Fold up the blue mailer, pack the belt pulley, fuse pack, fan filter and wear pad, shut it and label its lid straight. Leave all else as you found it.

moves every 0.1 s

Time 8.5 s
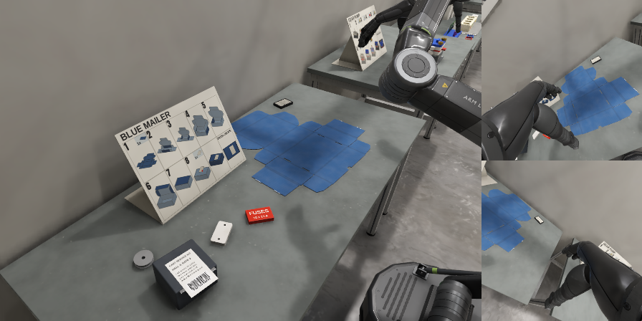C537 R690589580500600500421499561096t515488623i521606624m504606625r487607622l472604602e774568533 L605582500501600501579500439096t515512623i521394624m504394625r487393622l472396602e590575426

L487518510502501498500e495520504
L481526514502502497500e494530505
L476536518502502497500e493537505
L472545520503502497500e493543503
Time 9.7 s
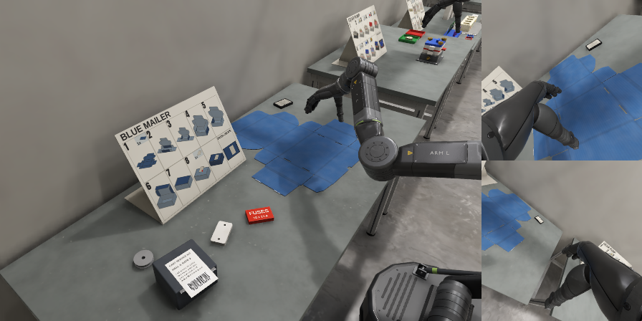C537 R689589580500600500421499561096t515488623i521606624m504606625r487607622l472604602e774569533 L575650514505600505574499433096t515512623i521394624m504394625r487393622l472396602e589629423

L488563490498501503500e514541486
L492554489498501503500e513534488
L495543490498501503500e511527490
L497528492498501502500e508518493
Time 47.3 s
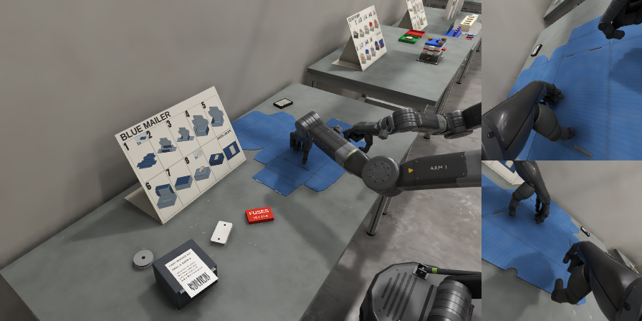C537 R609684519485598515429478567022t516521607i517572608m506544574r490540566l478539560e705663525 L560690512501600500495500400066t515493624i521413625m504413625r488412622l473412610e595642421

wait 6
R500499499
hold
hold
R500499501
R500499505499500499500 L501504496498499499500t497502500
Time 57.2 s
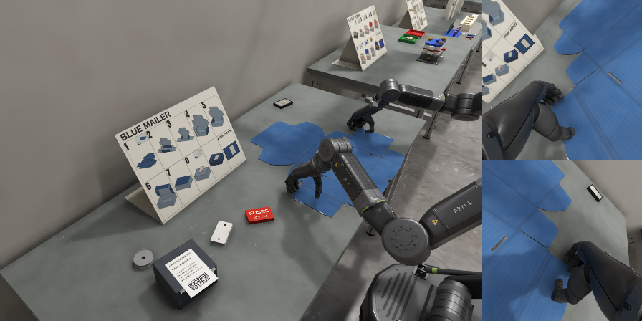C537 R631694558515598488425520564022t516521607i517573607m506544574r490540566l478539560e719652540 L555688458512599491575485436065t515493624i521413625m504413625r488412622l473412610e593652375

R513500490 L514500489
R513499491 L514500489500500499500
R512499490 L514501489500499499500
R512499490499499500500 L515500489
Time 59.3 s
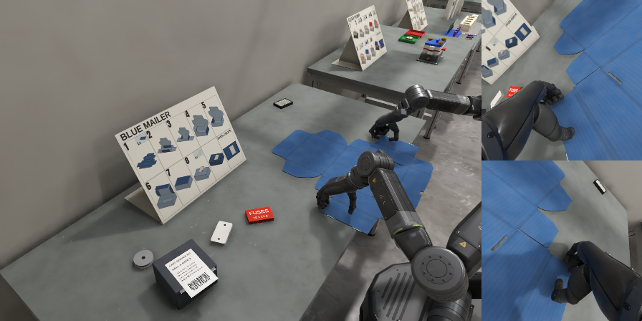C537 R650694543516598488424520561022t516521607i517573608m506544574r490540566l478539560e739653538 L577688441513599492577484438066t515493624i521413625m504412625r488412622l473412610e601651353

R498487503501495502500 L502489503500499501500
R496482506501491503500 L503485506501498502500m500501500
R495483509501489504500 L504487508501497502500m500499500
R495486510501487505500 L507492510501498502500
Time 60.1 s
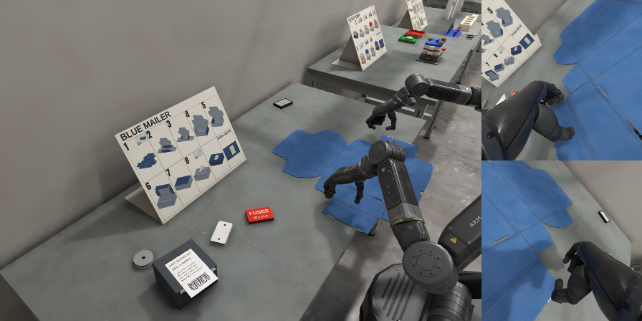C537 R645685550509599493406510532022t516521607i517572608m506544574r490540566l478539560e742646542 L584683448509599494579489440065t515493624i521413625m504413626r488412622l473412610e601655360

R494494510500485506500 L518499513501500501500
R494495510500485506500 L521500514
R494495510499484505500 L522500514501500501500
R495496511499484505500 L523500514
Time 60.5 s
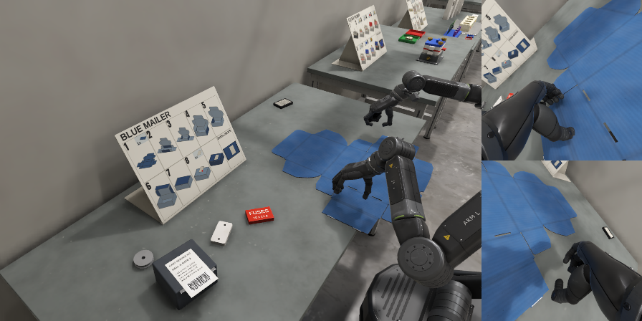C537 R643683554503600493401503510022t516521607i517572608m506544574r490540566l478539560e742644544 L592684454508600495579491440065t515493624i521413625m504413626r488412622l473412610e602659366

R494495511499484505500 L523499515501500501500
R494496510500485506500 L523499515
R494496510500484506500 L524500515501500501500
R495497511500484505500 L524500515
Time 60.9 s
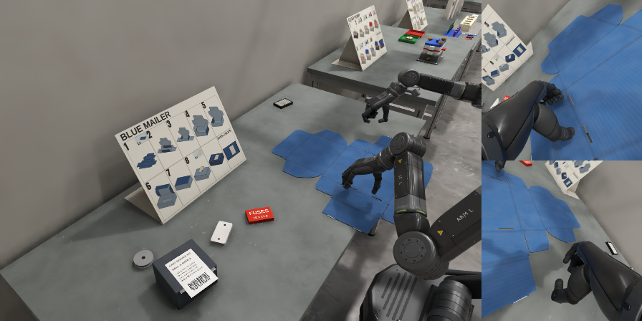C537 R640682559496600493401495488022t516521607i517572608m506544574r490540566l478539560e739644544 L601684460506600496579493440065t515493624i521413625m504413626r488412622l473412610e605663374

R495496512499484505500 L525499515501500501500
R495497512499484505500 L524499515501500501500
R494498512500484505500 L523500514501500501500
R494498512500485505500 L522500514501500501500e506506521
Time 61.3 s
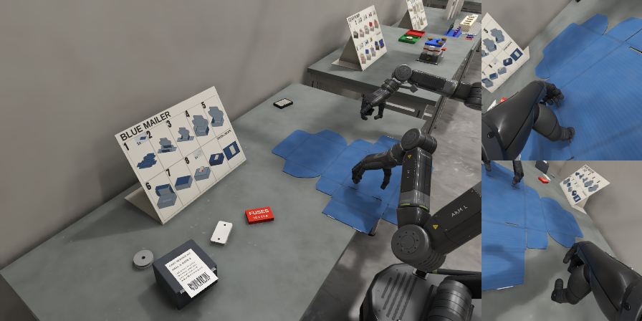C537 R638681564491599490406489467022t516521607i517572608m506544574r490540566l478539560e733644545 L611684466505600498580495440065t515493624i521413625m504413626r488412622l473412610e608668383

R495498512500485505500 L522500513
R495498513500484505500 L520500512501501501500
R495498513500484505500 L519501512
R495498513500484505500 L517504511501500501500
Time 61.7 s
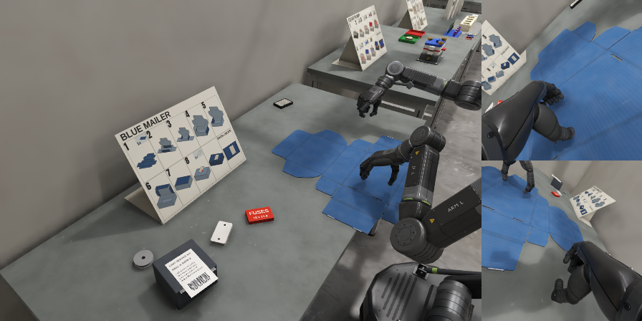C537 R636681569487598487417482448022t516521607i517572608m506544574r490540566l478539560e724643546 L619684472503600499579496439065t515493624i521413625m504413626r488412622l473412610e611670390

R495498513500485505500 L516508510
R495498510500487504500 L513511507500500501500
R497499507500491503500 L508509505
R498499503500495502500 L505506502
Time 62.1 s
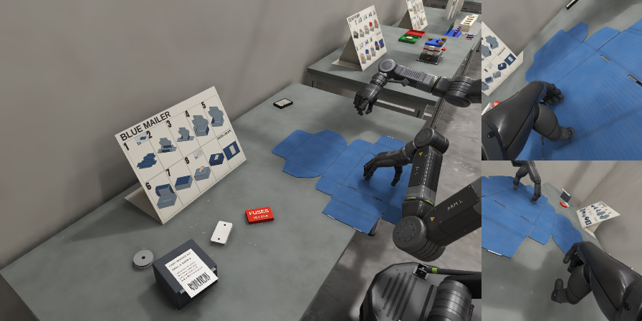C537 R634681573483597484428477435022t516521607i517572608m506544574r490540566l478539560e713640547 L623688475502600498579497439065t515493624i521413625m504413626r488412622l473412610e615672394

hold
hold
hold
hold
Rt504502501i500503502m500500501
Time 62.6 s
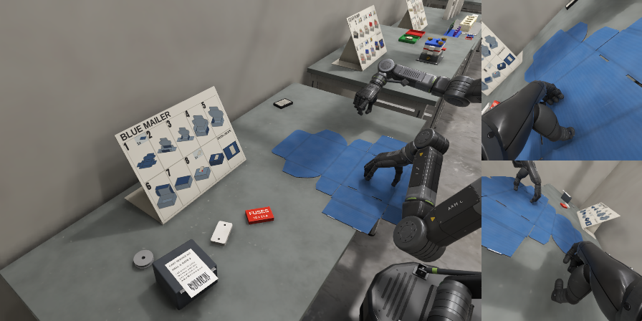C537 R634681573483597484428477435022t516521607i517572608m506544574r490540566l478539560e712639547 L624689475502600499579497439065t515493624i521413625m504413626r488412622l473412610e615672394

Rt526515503i500518508m499499515r500499505l500500501
Rt545534497i503546505m498529545r498507531l499500516
Rt547553483i504557494m498581544r494547553l493522540
Rt525561469i509550482m499603515r490592535l483566536
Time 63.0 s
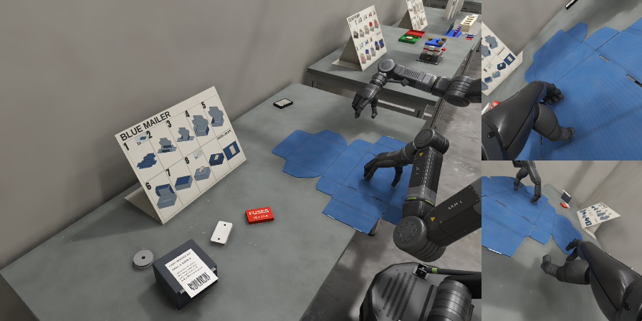C537 R634681573483597484428477435033t567560601i519624611m504592626r485560612l477546589e712639547 L624689475502600499579497439065t515493624i521413625m504413626r488412622l473412610e615672394

Rt497554468i508524487m500579488r491593504l482581509
Ri506511491m501535481r499558483l484561487
Ri503504496m500511491r502519488l496526484
Rt493504499i501504496m500507493r502509492l500507493
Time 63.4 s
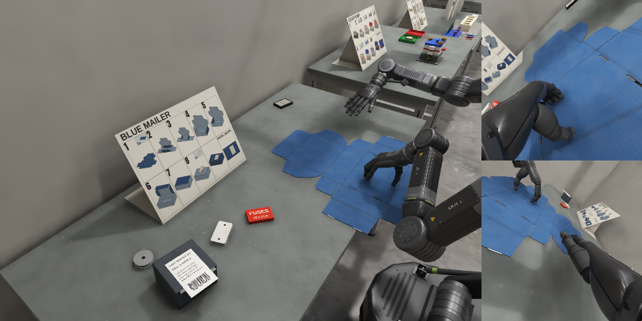C537 R634681573483597484428477435027t558603574i527642598m504649606r482639604l459621587e712639547 L624689475502600499579497439065t515493624i521413625m504413626r488412622l473412610e615672394

Rr501507493l502503497 L500500499501500500500
Ri500501499l501502498 L500501499502500500500
L500501498502500501500
Rt501500500
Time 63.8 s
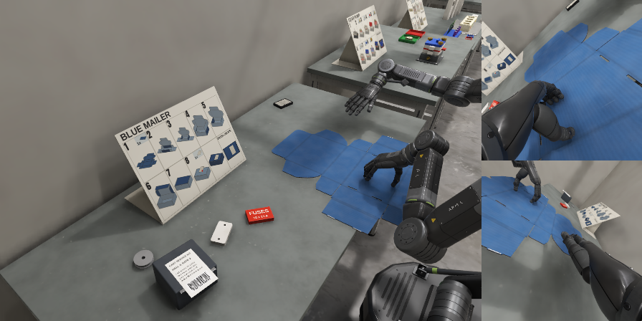C537 R634681573483597484428477435029t556604574i527643597m504653602r482645597l460623585e712639547 L623689475502600501579499439065t515493624i521413625m504413626r488412622l473412610e615672392

Rt500499500 L501499498502500502500
L501499499502500503500
Rt497501500 L501499498503500504500
Rt493503500 L501498498504500504500
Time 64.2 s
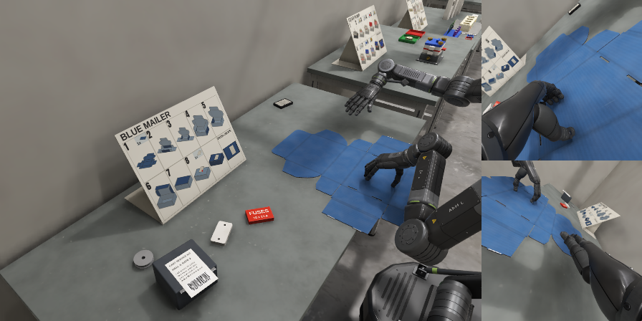C537 R634681573483597484428477435030t556603574i527643597m504653602r482645597l460623585e712639547 L624689475497600504579504439065t515493624i521413625m504413626r488412622l473412610e615672391

Rt498501500 L502498497504500504500
Rt499500500 L502498498504500505500
Rt503499500 L502499498504500505500
L502499498504500505500
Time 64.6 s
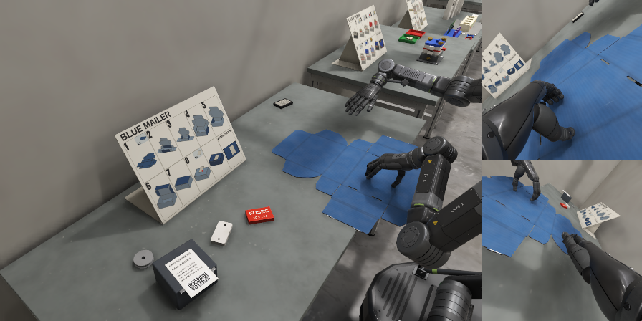C537 R634681573483597484428477435029t555604574i527643597m504653602r482645597l460623585e712639547 L624688474491599509579513440065t514493624i521413625m504413626r488412622l473412610e616673389

L501500498504500505500t501500500e499499495
L501500498504500505500e498499496
L501501498503500505500e499499496
L501501498503500505500
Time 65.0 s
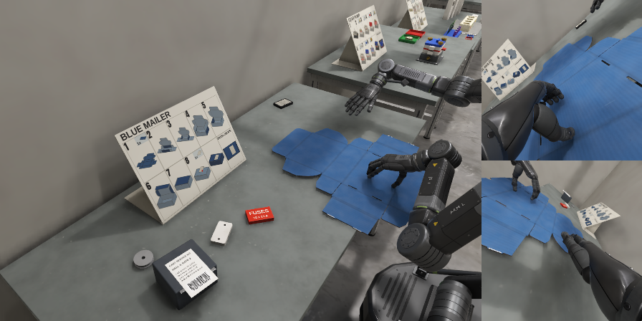C537 R634681573483597484428477435029t556604574i527643597m504653602r482645597l460623585e712639547 L624688474486598514578520440066t514494624i521413625m504413626r488412622l473412610e615673387

L501501498503499504500
hold
L500501498501500502500
L500501499t502500500
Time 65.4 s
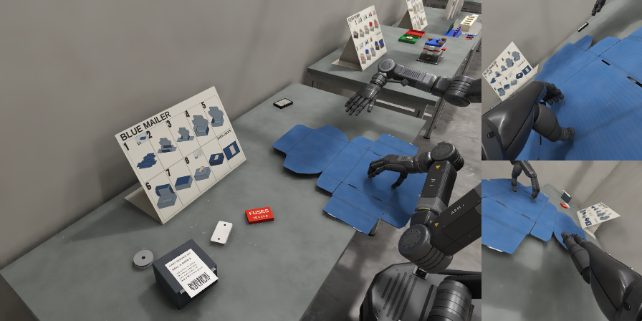C537 R634681573483597484428477435029t556604574i527643597m504653602r482645597l460623585e712639547 L625688474482597516577524441066t515494624i521413625m504413626r488412622l473412610e616673386

R500498499
hold
hold
R499503499
R499507498499501501500 L500502499
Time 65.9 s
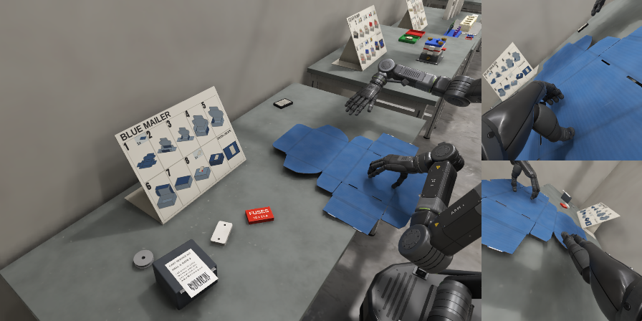C537 R634681573483597484428477435029t556604574i527643597m504653602r482645597l460623585e712639547 L625688474481597516577525441066t515494624i521413625m504413626r488412622l473412610e616673386

R498513498498503502500
R497517498498504503500 L499502499t502500501
R496519498498504504500 L499502499t502500501
R496519498498504504500
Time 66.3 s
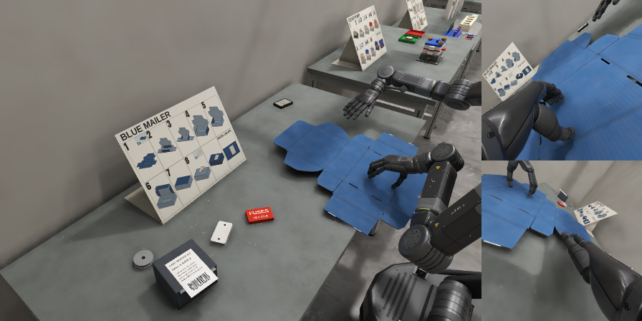C537 R633687573478596482426472439029t556604574i527643597m504653602r482645597l460623585e712643545 L624688474481597516577525441066t515494625i521413625m504413626r488412622l473412610e616673386

R496519498498504504500 L499503500
R496520497497504504500
R496519497497504504500
R497519497498504503500 L499502499
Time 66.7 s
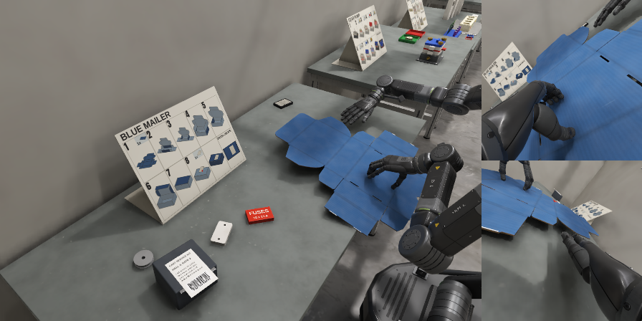C537 R631695572472594480425465444029t556604574i527643597m504653602r482645597l460623585e710646542 L624689474481597516577524441066t515494625i521413625m504413626r488412622l473412610e616673386

R497515498499503502500 Lt502499500
R498511499499502502500
hold
R499501499
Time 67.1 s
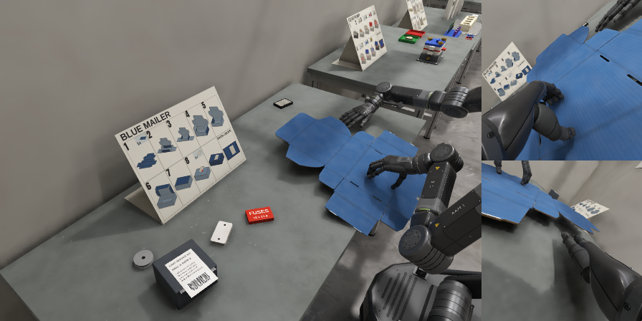C537 R630701572469593479424462447029t556604574i527643597m504653602r482645597l460623585e709648541 L624689474482597516577525441066t515494625i521413625m504413625r488412622l473412610e616673386

hold
Lt501498499
hold
hold
hold
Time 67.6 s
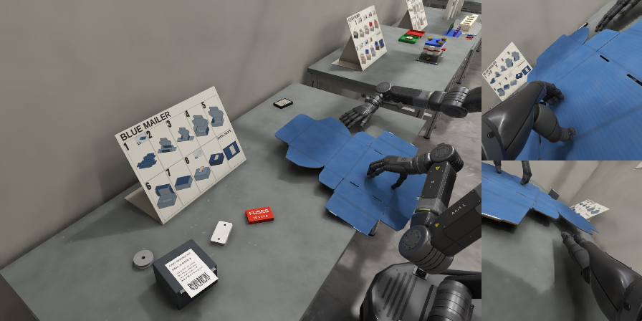C537 R630701572469593479424462447029t556604574i527643597m504653602r482645597l460623585e709648541 L624689474482597516577524441066t515494624i521413625m504413625r488412622l473412610e616673386

R499499500
hold
Lt501498501
hold
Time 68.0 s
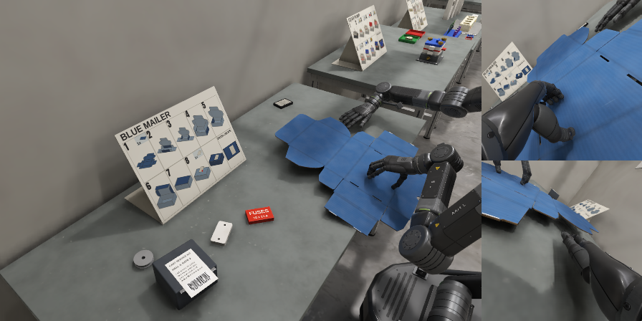C537 R630701572469593479424462447029t556604574i527643597m504653602r482645597l460623585e708648541 L624689474482597516577524441066t515494624i521413625m504413625r488412622l473412610e616673386

hold
hold
R497501495499501501500 Lt501497501
R493504490
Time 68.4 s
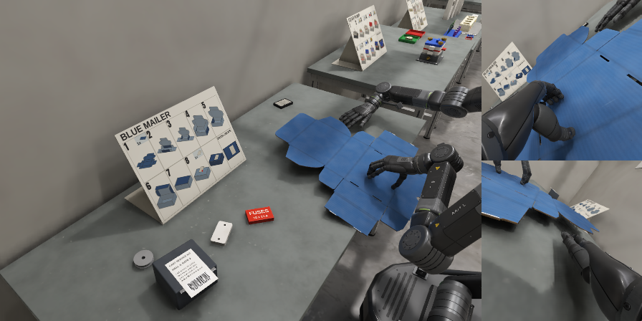C537 R629701572468592479424462448029t556604574i527643597m504653602r482645597l460623585e709648541 L624689474482597516577524441066t515494624i521413625m504413625r488412622l473412610e616673386

R489507484498502502500
R486507481498502503500
R484507478498503503500 Lt500498500
R483504477499503502500e505511492
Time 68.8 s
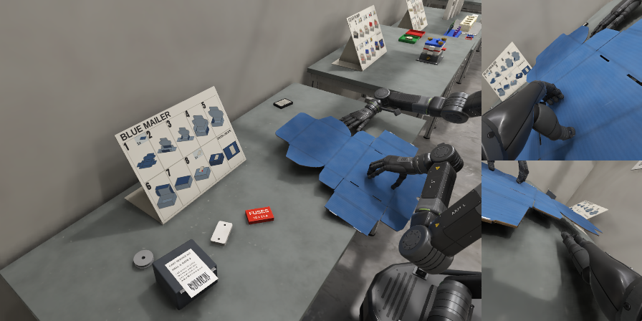C537 R625704566465591477424459450029t556604574i527643597m504653602r482645597l460623585e709653537 L624689474482597516577524441065t515493625i521413625m504413625r488412622l473412610e616673386

R483503477499502502500e505510493 Lt500498499
R484501478e502509493
R484502478499502501500e500510492
R484499479
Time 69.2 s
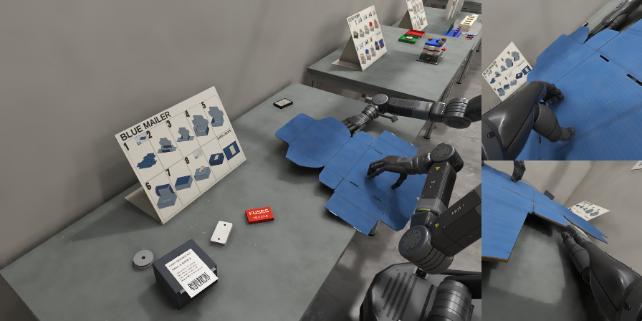C537 R617705556463590477423456453029t556604574i527643597m504653602r482645597l460623585e710657534 L624689474482597516577524441066t515494624i521413625m504413625r488412622l473412610e616673386

R487500482
R490499487500501501500
R493499492 L499502500499500499500
R494499495500500500500 L499502501498500498500
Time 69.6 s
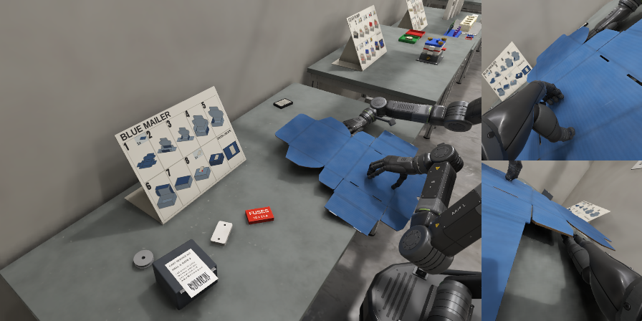C537 R613705551462590478423456455029t556604574i527643597m504653602r482645597l460623585e710659532 L624689474482597516577524441066t515493624i521413625m504413625r488412622l473412610e616673386

R494498496501499499500 L498502501497499496500
R493497496 L497502501496499495500t501498501
R493495495501499499500 L497502501495500494500
R494494494500498499500 L497502500495500494500
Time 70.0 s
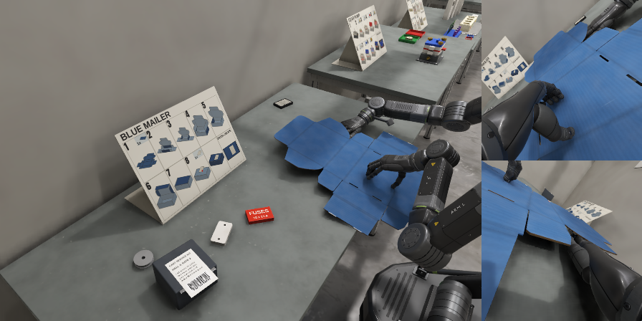C537 R611704549463590478423457454029t556604574i527643597m504653602r482645597l460623585e708658532 L624689474488599511579516440065t515493624i521413625m504413625r488412622l473412610e616673388

R495493494500498500500 L498503500495500494500
R496493494500498500500 L498503500495500494500
R496491493 L498503500495500493500t500501500
R496490493500498500500 L499503500495500493500t499502500
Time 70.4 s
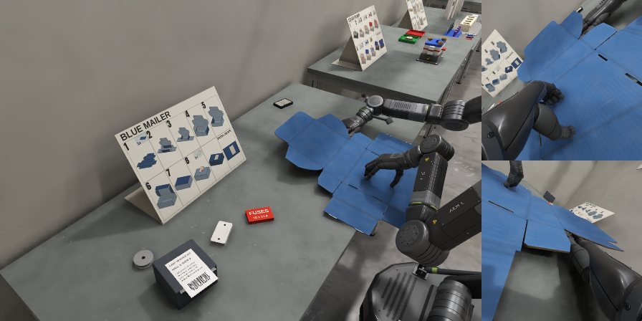C537 R609702547464590477424457452029t555604574i526643597m504653602r482645597l460623585e707658532 L623689475496600505580506440063t516491625i521413625m503413625r488412622l473412610e615672391

R496491493501498500500 L499504499495500494500
R496491493501498500500 L500505499496500495500m501499501
R496491492501498500500 Li500499501
R497490492500497500500
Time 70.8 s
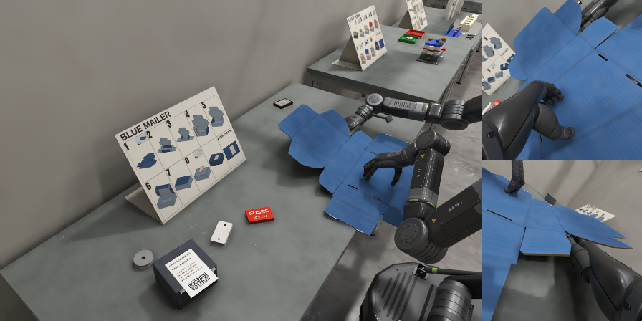C537 R608700545465590476425457450029t555604575i527643597m504653602r482645597l460623585e706657532 L623688475500600502580501440064t515493625i521414625m503414625r488412622l473412610e615672392

R498489492500497500500
R498489493500497500500t502500498
R498490493501498500500
R498490493501498500500 Lm501498501
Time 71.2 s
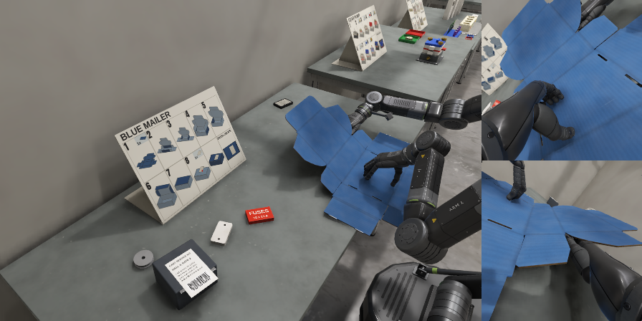C537 R607696543466590474427457447029t554604575i527644597m504653602r482645597l460623585e705656533 L623688475500600502580501440065t515493625i521413626m504413625r488412622l473412610e615672392

R499492493501498500500t503500498
R499493494t502500498
R500495496500499500500 Li501499500
hold
